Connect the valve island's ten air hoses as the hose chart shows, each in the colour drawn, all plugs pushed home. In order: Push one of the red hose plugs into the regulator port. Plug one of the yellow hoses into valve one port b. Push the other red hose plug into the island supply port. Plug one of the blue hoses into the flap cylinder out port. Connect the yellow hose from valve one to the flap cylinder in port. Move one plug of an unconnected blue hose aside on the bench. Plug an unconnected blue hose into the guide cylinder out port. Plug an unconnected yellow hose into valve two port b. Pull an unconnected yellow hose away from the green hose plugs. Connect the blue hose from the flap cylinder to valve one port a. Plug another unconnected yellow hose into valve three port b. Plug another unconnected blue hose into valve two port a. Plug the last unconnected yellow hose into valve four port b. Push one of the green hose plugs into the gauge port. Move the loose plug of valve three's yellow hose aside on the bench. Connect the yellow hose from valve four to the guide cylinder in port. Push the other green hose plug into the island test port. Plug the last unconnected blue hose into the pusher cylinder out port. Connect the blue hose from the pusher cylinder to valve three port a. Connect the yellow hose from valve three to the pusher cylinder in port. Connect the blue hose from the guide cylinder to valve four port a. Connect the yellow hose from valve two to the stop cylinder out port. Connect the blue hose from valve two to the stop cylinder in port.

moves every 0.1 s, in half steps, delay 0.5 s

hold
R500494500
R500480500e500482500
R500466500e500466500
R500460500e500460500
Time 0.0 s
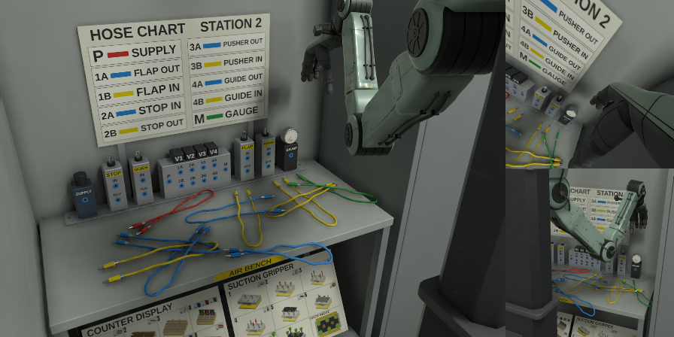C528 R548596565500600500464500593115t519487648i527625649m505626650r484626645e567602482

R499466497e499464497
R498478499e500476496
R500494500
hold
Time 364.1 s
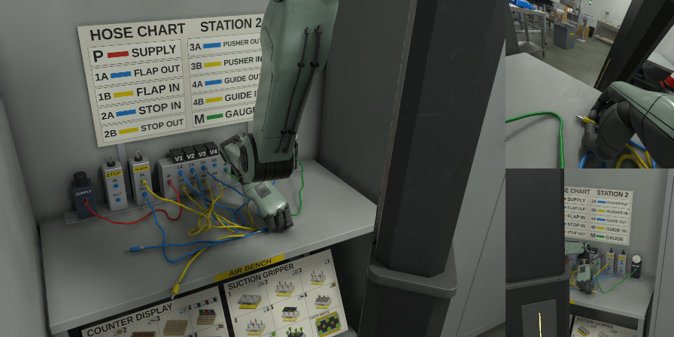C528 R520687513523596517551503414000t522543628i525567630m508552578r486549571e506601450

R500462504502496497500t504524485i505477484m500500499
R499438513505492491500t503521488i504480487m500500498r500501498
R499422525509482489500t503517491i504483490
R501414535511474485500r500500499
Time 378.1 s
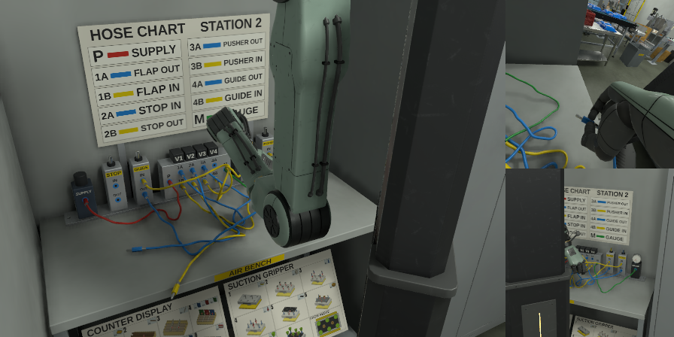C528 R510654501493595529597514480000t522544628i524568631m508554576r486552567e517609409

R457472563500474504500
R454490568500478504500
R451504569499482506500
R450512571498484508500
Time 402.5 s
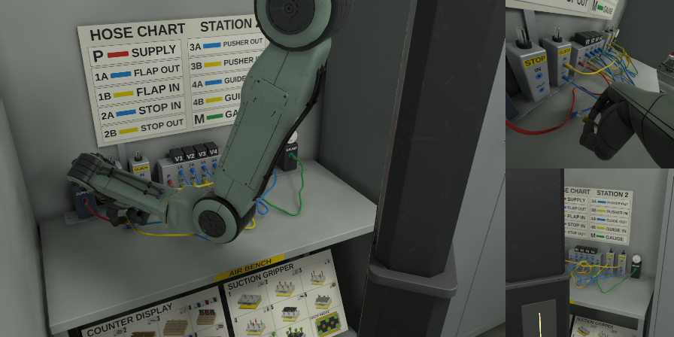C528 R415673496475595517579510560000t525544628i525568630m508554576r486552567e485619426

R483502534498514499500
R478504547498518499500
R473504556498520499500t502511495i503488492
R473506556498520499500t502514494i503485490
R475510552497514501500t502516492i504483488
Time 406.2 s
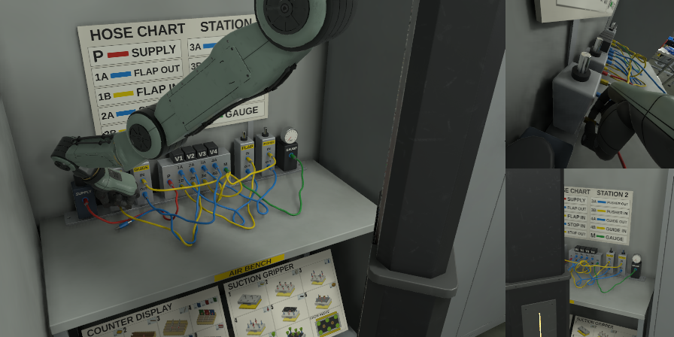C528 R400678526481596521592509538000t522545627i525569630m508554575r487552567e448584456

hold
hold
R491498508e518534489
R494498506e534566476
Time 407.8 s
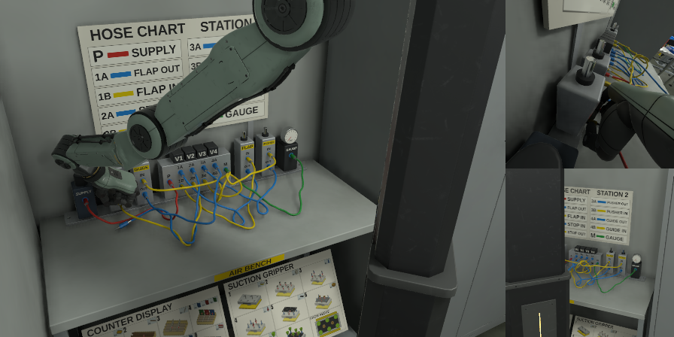C528 R400677527480596521592510538000t520544628i525570631m508554575r487552567e451588455

Rt500499500
Rt502498501m500499505r500498504
R500492500i499501500m500499507r500498506
R500482496t502498501m500500507r500500508
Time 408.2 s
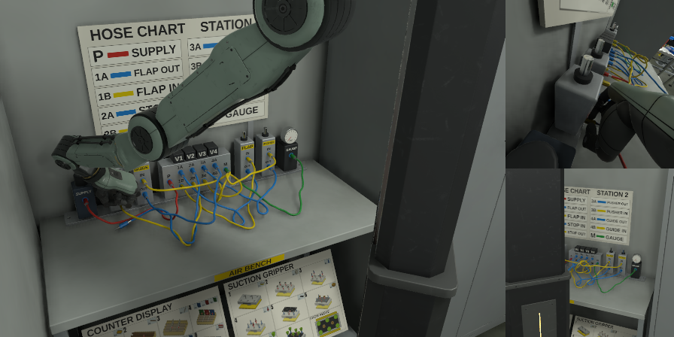C528 R401678527481596521592510539002t519542627i525573630m508554575r487552567e451589454

R505474487501496498500t502499501m500500507r500499507
R509470480501494498500m500500506r500499506
R512466475502492497500m500499505
R517468466505486496500m500500502r500499502
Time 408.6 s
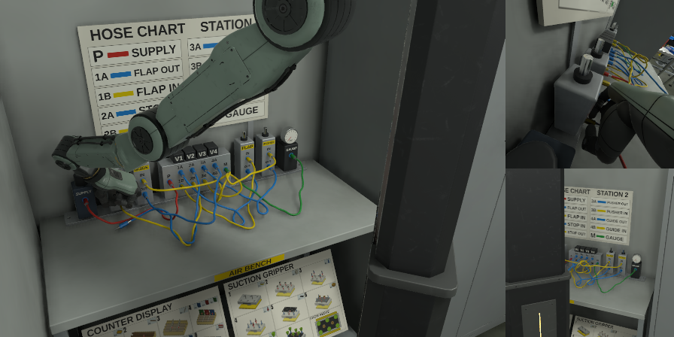C528 R401677527481596521592510539005t520539628i524574630m508553580r487550570e452590454

R519472458505484496500m500500502
R521474455503480495500r500500501
R523480451503472495500
R528486447505466496500
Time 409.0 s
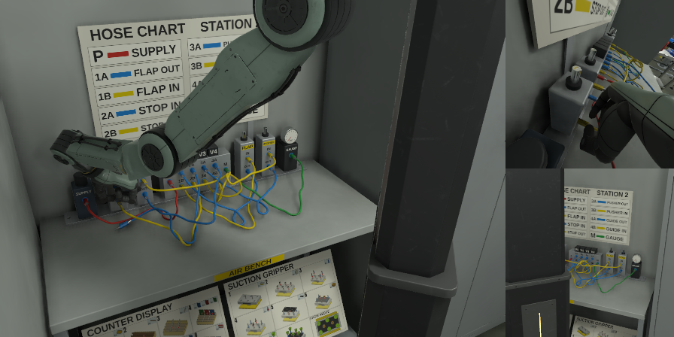C528 R402670523481596521590508542006t522538629i524575630m508553588r487549578e458599448

R530490443504460498500
R530494439504454498500
R529500441504454498500
R523502456501462498500
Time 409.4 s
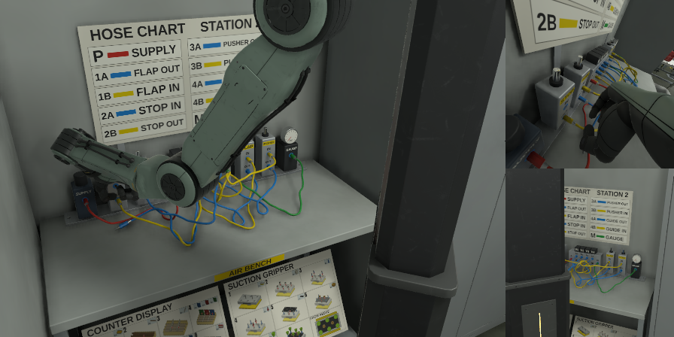C528 R407664513481596521582504557006t522538629i524575630m508553589r487548580e470610437

R514500471501476498500
R507502488500490500500
R501502498
R500502500500500500500
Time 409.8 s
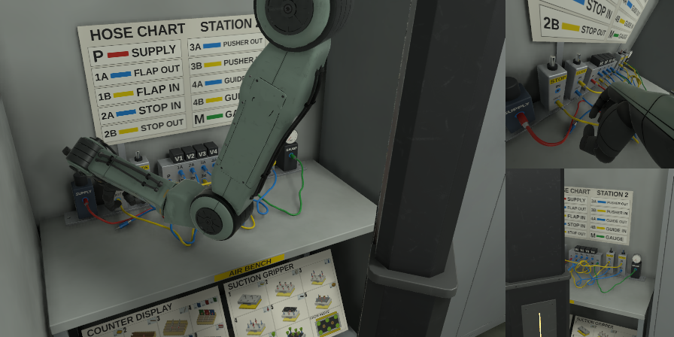C528 R413663500476596516560501580006t522538629i524575630m508553589r487549580e488620425

R500500500
R502500501499496497500t500498500i500501500
R501500505498488496500
R502500513496476491500
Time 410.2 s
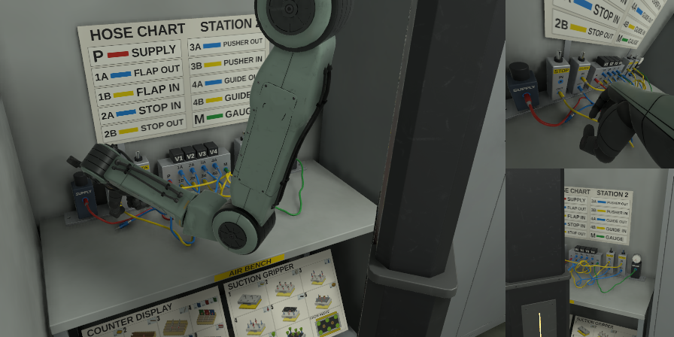C528 R415663496475596514550501586006t522538629i524575630m508553589r487549580e494622422

R502500520493462484500
R501498526491450479500
R502498529493442475500
R503500527497440473500
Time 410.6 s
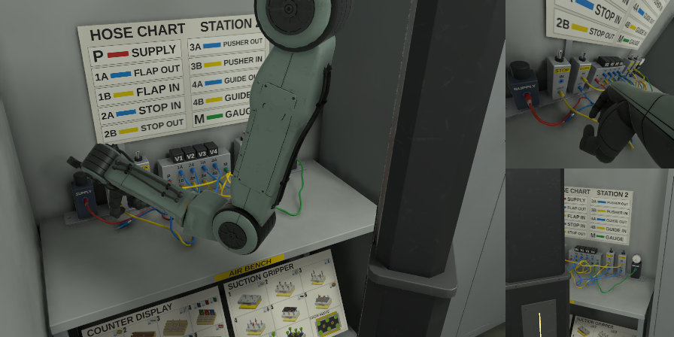C528 R415663496476596512547501588008t522537629i524576630m508553590r487549580e494622422

R504502525500440472500
R503502523501440473500
R503500523506440473500
R503502523509440475500
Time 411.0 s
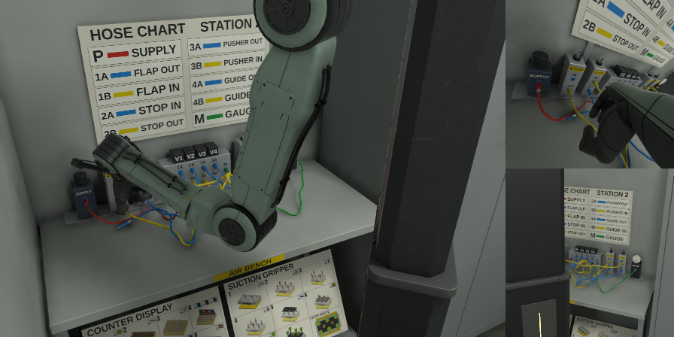C528 R416663500487599501518501598009t522536629i524576630m508553590r487549580e495622424

R504506525511440476500
R503512527513444477500
R503520532514450483500
R503524532512458486500
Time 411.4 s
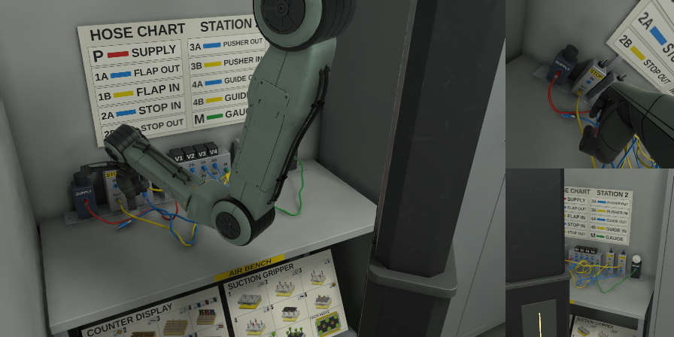C528 R418663507511599502467502594009t522536629i524576630m508553590r487549580e494621428

R502522524509472492500
R501514514506484497500
R501506505503492499500
hold
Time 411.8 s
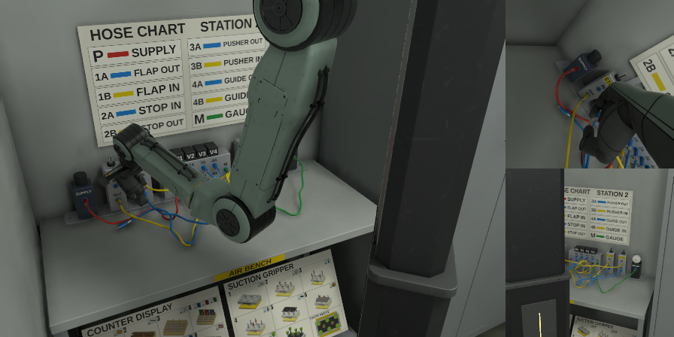C528 R419666514524595518431503572009t522536629i524576630m508553590r487549580e494621429

R500500500
hold
R500508500
R500524500
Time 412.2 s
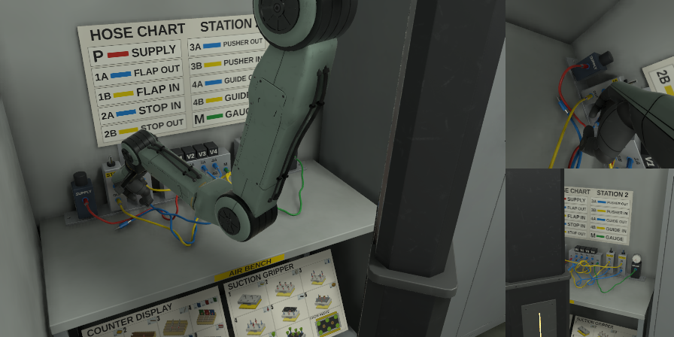C528 R419669518525593526421504561009t522536629i524576630m508553590r487549580e495621430

R500540500500502500500
R500546500
R498542499
R501532498
R501518498
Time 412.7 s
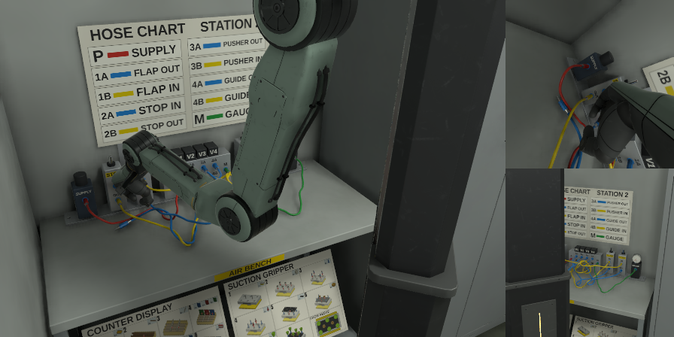C528 R419670518524593527421503561009t522536629i524576630m508553590r487549580e495621430

hold
R500500500
Rt500501500i500499500
Rt500504500i500496500
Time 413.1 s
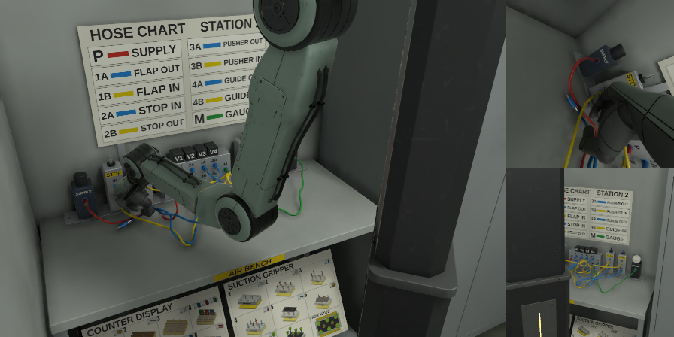C528 R419680518525593526421504562009t522536629i524576630m508553590r487549580e495621430

Rt500505500i500495500
R500502500i500495500
Ri501495500
Rt500502500i501495500
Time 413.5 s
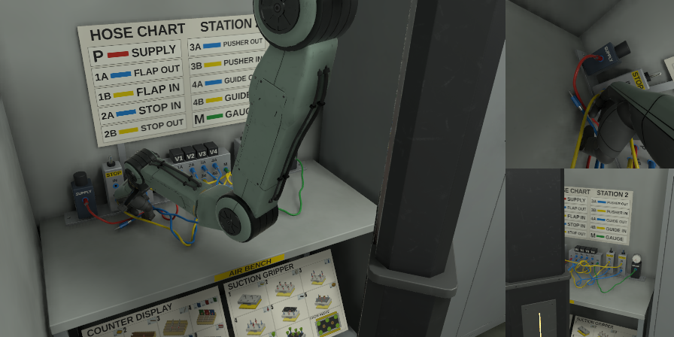C528 R419681518525593526421503562009t522536629i524576630m508553590r487549580e495621430

Rt500503500i501495500
Rt500503500i500495500
Rt500504500i500495500
Rt501505500i501494499
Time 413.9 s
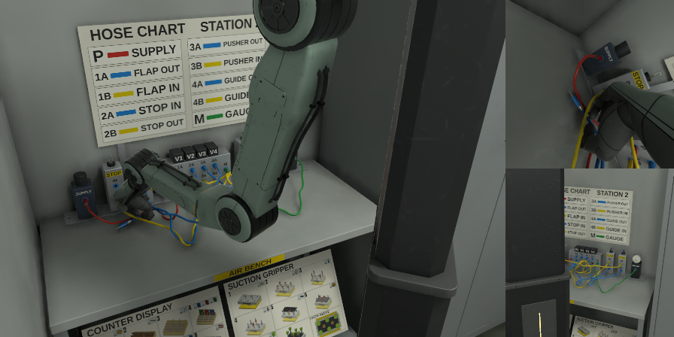C528 R419682518525593526421503562001t522541629i524571631m508553590r487549580e495621430

Rt501506499i501497499
Rt502510495i502491495m500500499r500500499
Rt504520488i504481487m500500496r500500496
Rt506528481i506474480
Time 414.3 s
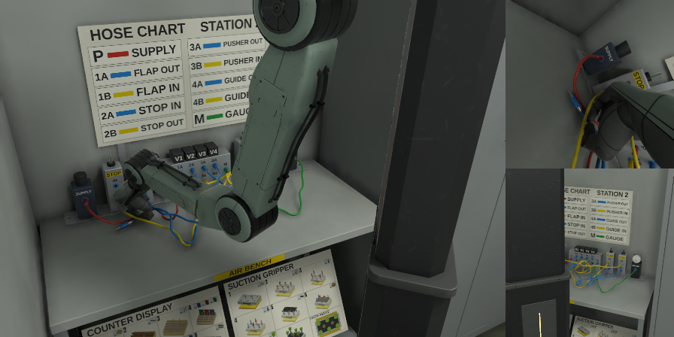C528 R419682518525593526421503562000t522543629i525566632m508553590r487549580e495621430

Rt506528481i506474479m500500496r500500496
Rm500500496r500500497
Rm500500496r500500497
Rm500500496r500501497
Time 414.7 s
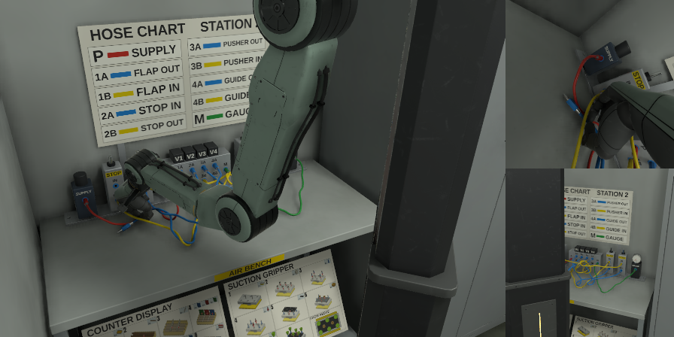C528 R419682518525593526421503562000t521545630i525564632m508553589r487549580e495621430

Rm500500496r500501497
R500498500m500500496r500501497
R500496500501500498500m500500497r500501497
R500492500505500496500m500501497r500501497
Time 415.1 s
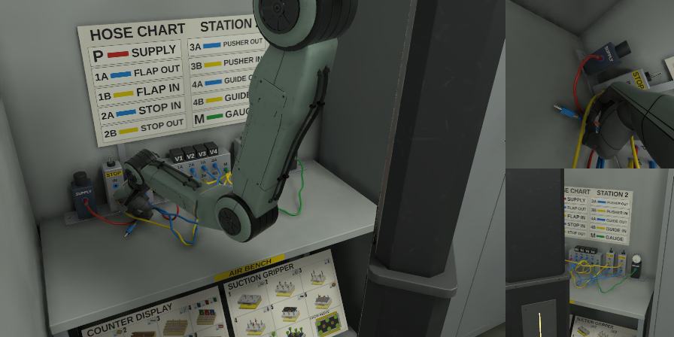C528 R419682518525593526421503562000t521546629i525563631m508553583r487549574e495621430

R501484498508500493500r500501498
R504476498512498491500r500501499
R505470496513498489500
R505466496514500487500
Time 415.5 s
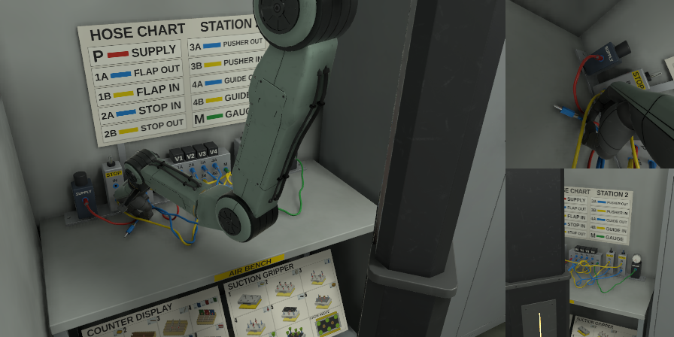C528 R419682518525593526421503562000t521546629i525563631m508553579r487550571e495621430

R505464496516500488500
R505460499517502487500
R506458497515502486500
R506458497515502486500
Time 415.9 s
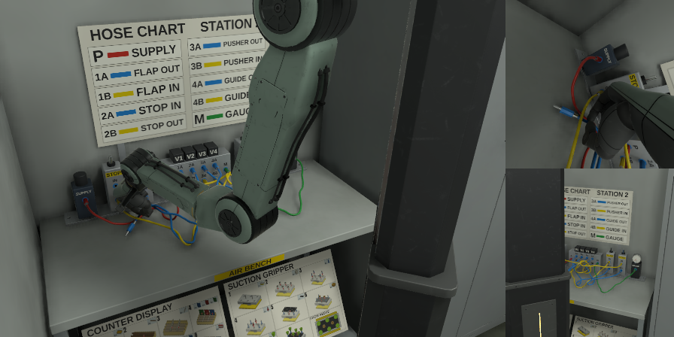C528 R420677518530589533421503561000t521546629i525563631m508554576r487551568e495621428

R507458495514504487500
R508458493513504489500
R506458490509504492500
R506460490506504494500
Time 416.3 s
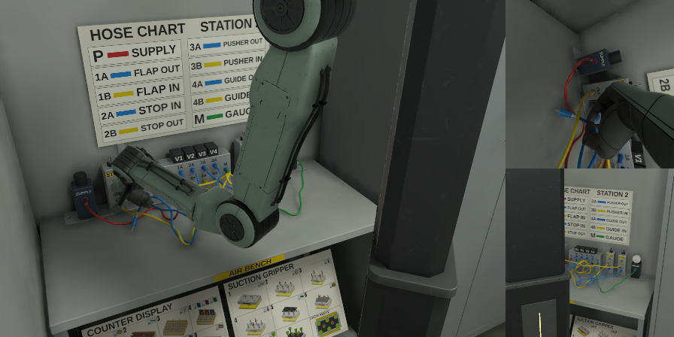C528 R422668518538582543422503563000t521546629i525563631m508554576r487551568e495622426

R505468491503504495500
R504478493
R502488497501502498500
hold
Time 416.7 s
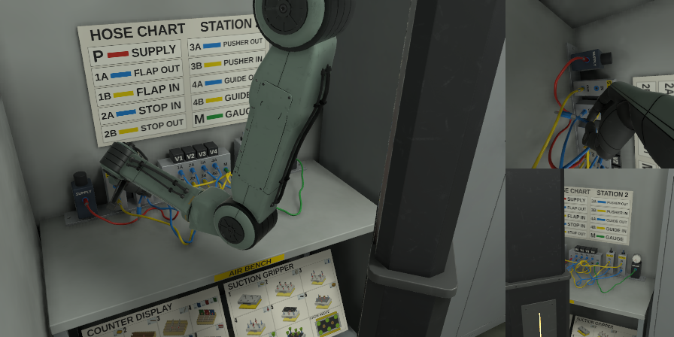C528 R424659516546573550424503565000t521546629i525563631m508554576r487551568e495622424

hold
hold
R497502489495500504500
R495508476489500512500
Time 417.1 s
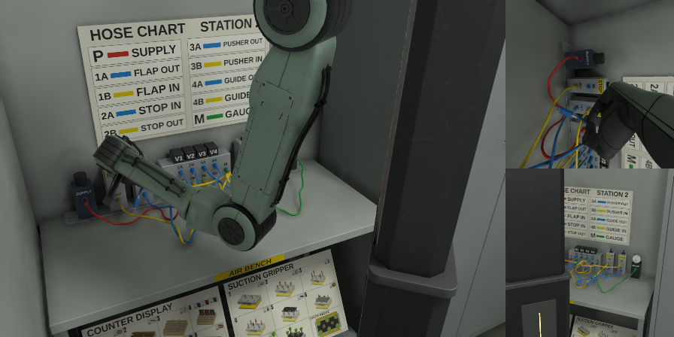C528 R425652515549571551425504566000t521546629i525563631m508554576r487551568e494622424

R493514457479500520500
R492518442471500527500
R490524437469502531500
R490532437469502531500
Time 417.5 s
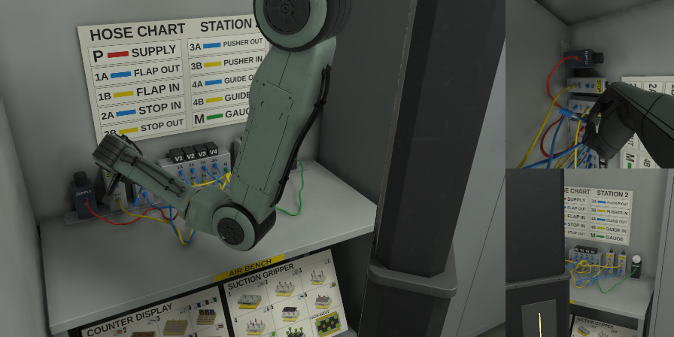C528 R425652514549571550426504567000t521546629i525563631m508554576r487551568e494622424

R490540441471502527500
R491546444475502523500
R491550447479502520500
R490550448479502520500
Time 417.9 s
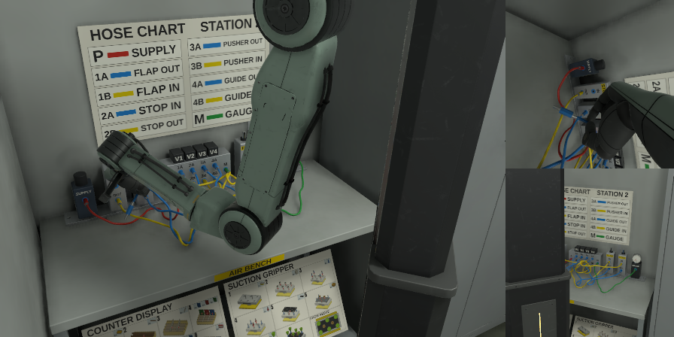C528 R422656503536586537425502566000t521546629i525563631m508554576r487551568e500623421

R492548454482502520500
R495548460483500518500
R499544474488500514500
R501540487491500508500
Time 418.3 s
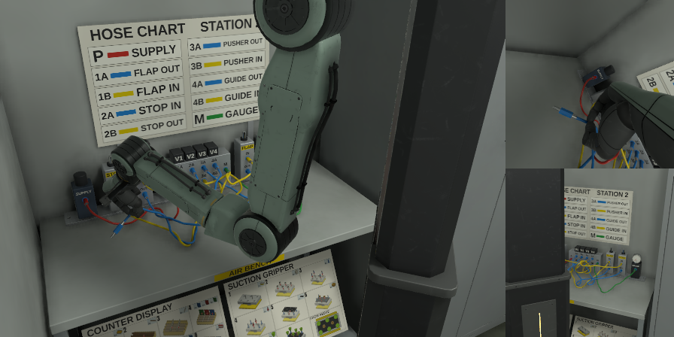C528 R419666490518597518426501567000t521546629i525563631m508554576r487551568e507624417

R500536496494500506500
R503532499495500504500
R503522502
R502514501498500503500t506527482i506475480
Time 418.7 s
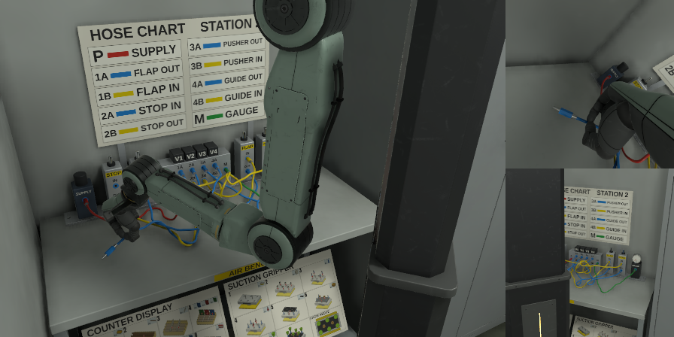C528 R417677480505600505426500568000t521546629i525563631m508554576r487551568e512625413

Rt504516491i504486489m500500502r500499502
R501504498t501493503i499509500m500499505r500497507
Rt500479505i496527503m500499511r500498508
R500500500t500474505i496530503m500499507r500499507
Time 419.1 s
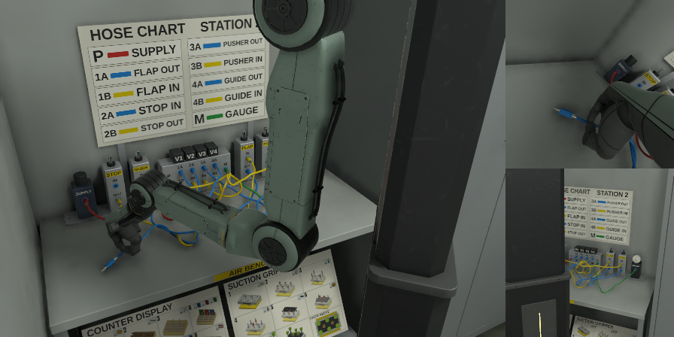C528 R417684478502600501426501568000t521546629i525563631m508554576r487551568e513625413

Rt500479503i497526502m500500507r500500506
Rt500492499i499511500m500500504
Ri500499500
R500498500
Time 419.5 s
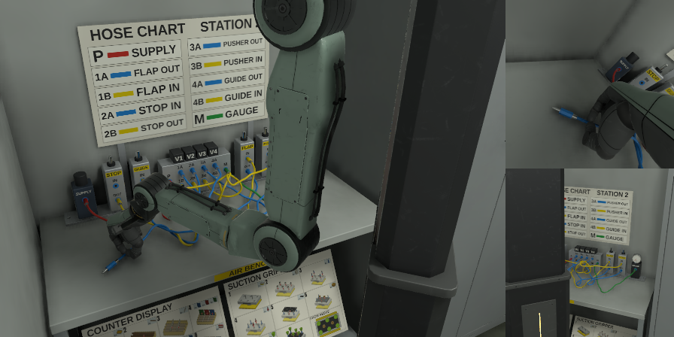C528 R417686478500600500426500568000t521544630i524568631m508553580r487549572e514625413

R500492500i500496500
R500482500500502500500t501502497i501496497
R499468502495506504500t501506496i501494496
R499458502491510508500t501509497i502492497
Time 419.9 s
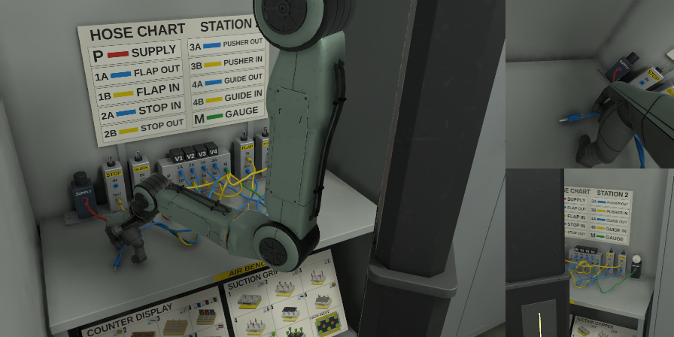C528 R417686478500600500426500568036t521520633i521598634m508553589r487549580e514625413

R497458505483518518500t500510499i501490499
R496464507477524524500i501490500
R497474505480522523500
R498484503487516518500t501504499i501494499
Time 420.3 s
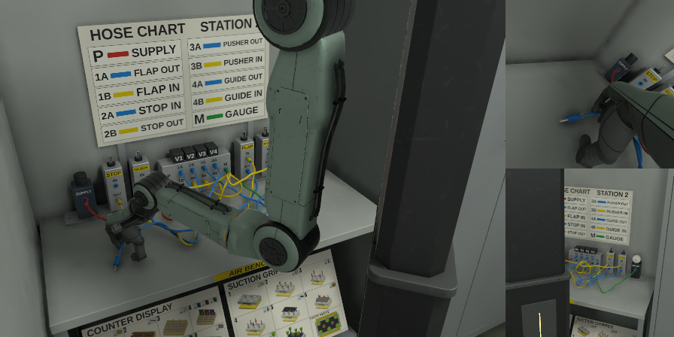C528 R417683478500600500427500568031t522521631i521591632m508553589r487549580e514625413

R499492502492508509500t500504499i500498499
Rt500502498i501492497m500500499r500500499
Rt500497500i500498500m500500501r500499500
Rt500500501i500498500
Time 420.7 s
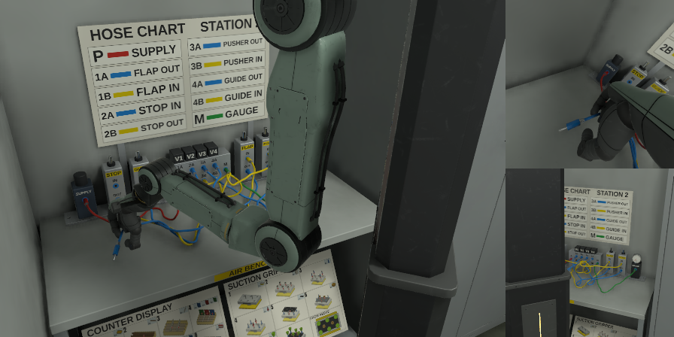C528 R416674479484598488438500578015t522532629i523580631m508552589r487549580e515625412

Rt500501500i500499500
Rt501511496i502489495m500500498r500501498
Rt500501500i500499500m499500500r500501500
Rt500500501i500499500
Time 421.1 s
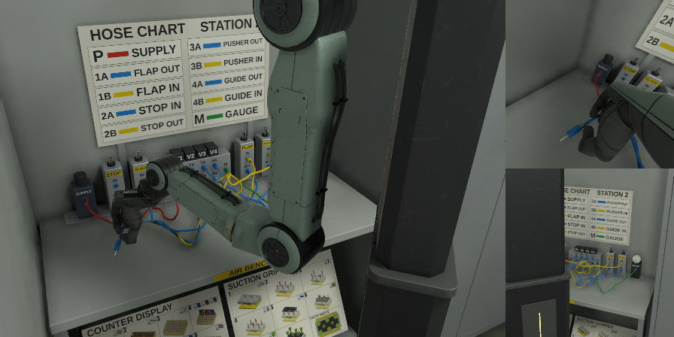C528 R415672479478596484442500582009t522536628i524575630m508552588r487549579e515625411

Rt499498502i499505502r500500501
Rt500499501i499504501m500501501
Ri499504501
hold
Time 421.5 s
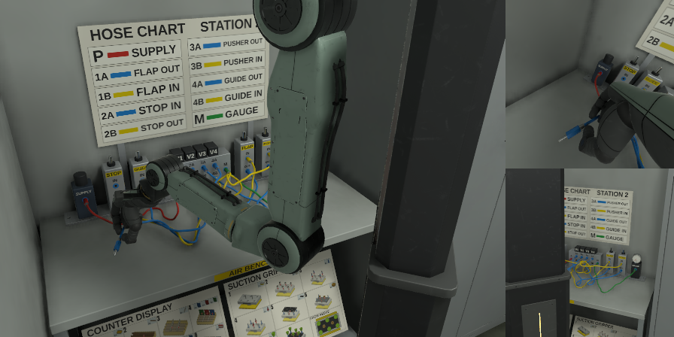C528 R415672479478596484442500581002t523540627i524570629m508552588r487549579e515625411

Ri500501500m500500501
hold
Rt500501500
Ri500499500
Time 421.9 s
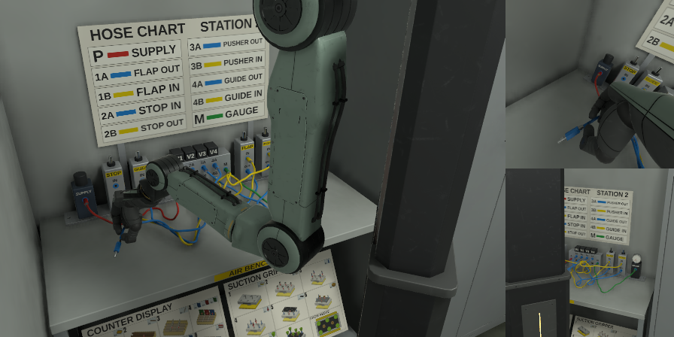C528 R415672479478596484442500581007t522538629i524575631m508553590r487549580e515625411

Rt500499500i500500499m500499500
R497504501503498499500t500495500i499504499m500499499
R495510504505492496500t500492500i499508499
R493520505508484491500t500490500i499511499
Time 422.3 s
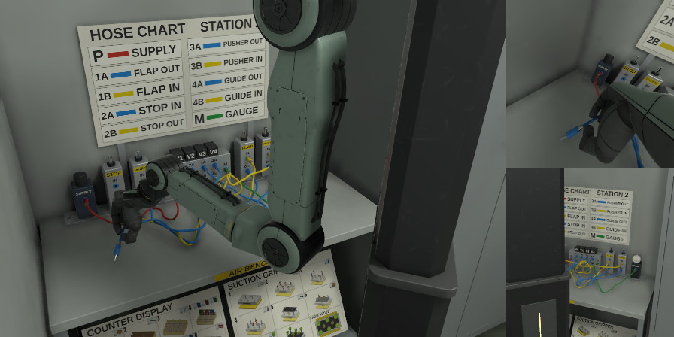C528 R415672479478596484442500581008t522537629i523577631m508553590r487549580e515625411

R491528508510478487500t500489500i499510500
R492528507509478489500t497489506i498509506m500501500
R493522505508482493500t496489512i498505510
R496512502507490495500i498504509
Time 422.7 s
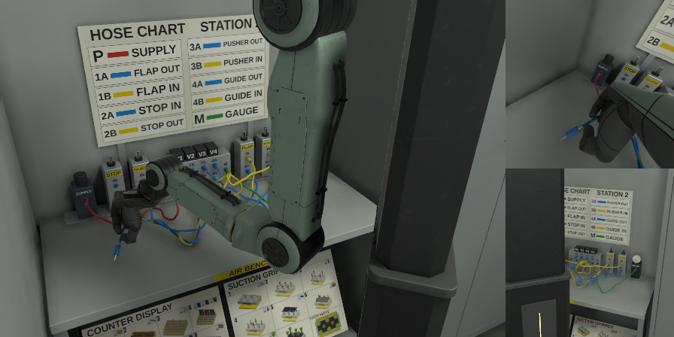C528 R415673479479597485441500581011t522535629i523579630m508552590r487549580e515625412

Rt499497505i499503505
R498498499500500500500
R494496499t501500500
R489490499
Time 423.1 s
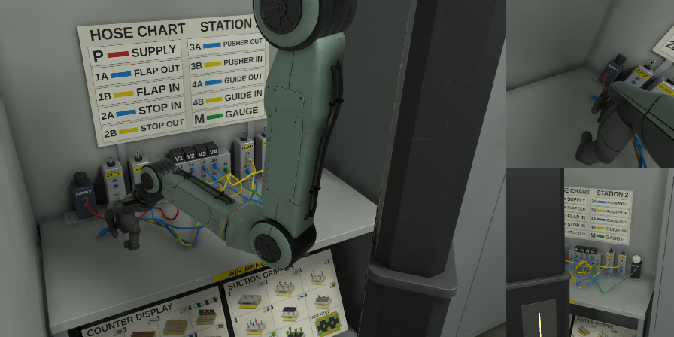C528 R414679481489599489429500571032t521521633i521592634m508552590r487549580e511625415

R486484497499500502500
R489474496495502504500
R495464497493506505500
R502460501494506506500
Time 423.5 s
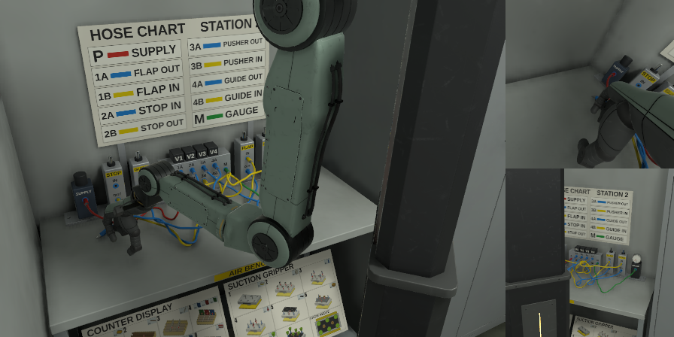C528 R413680481491599490427500568039t519516640i520596641m508553590r487549580e511625415

R506458501493506508500
R506466501494506506500
R504478500495504504500
R503488499496502502500
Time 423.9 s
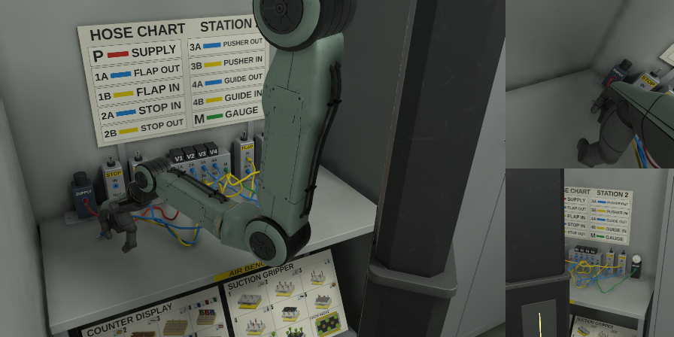C528 R411675480488599488428500569039t520516640i520596641m508553590r487549580e510625416

hold
hold
R499500502t500500499i500500499
R495502504502504497500t501504494i501497494
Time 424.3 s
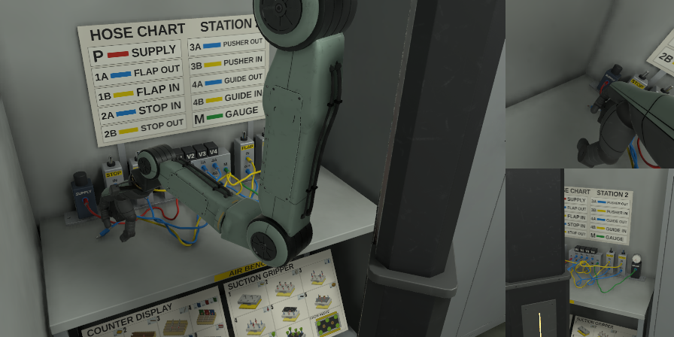C528 R411667480483597485431499573039t520516640i520596641m508553590r487549580e511625415

R493504508506508494500t502505492i502495492
R486506513510512490500t502504492i502496492
R480510519512518486500t501504494i501496495
R475512523514522483500t501504496i501496497
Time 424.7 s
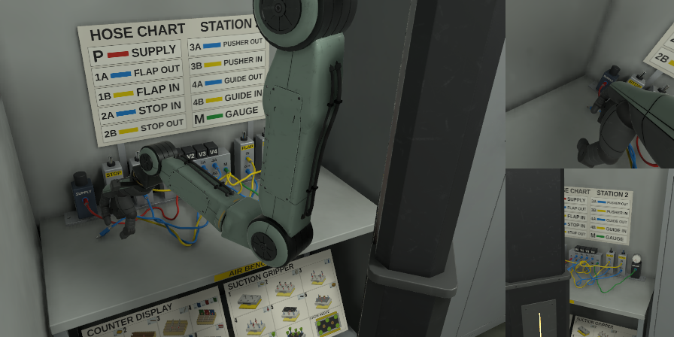C528 R412666480482597484432500573039t520516640i520596641m508553590r487549580e511625416

R475512523517522482500i500496499
R476514521515522481500i500496500
R478516518513522482500t500502500i500495500
R483518513512520484500t500503500i501495500
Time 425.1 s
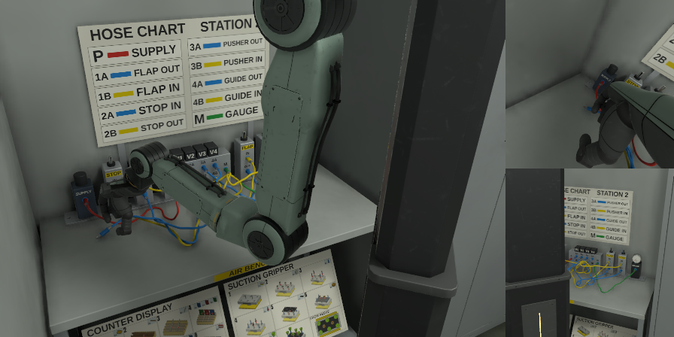C528 R409668483488599492439500579030t522522631i522590632m508553590r487549580e507624418

R490520510511516485500t500505500i501495500
R493516508507512488500i501495500
R498510503505508491500t500503500i500495500
R499504502t500503500i500495500
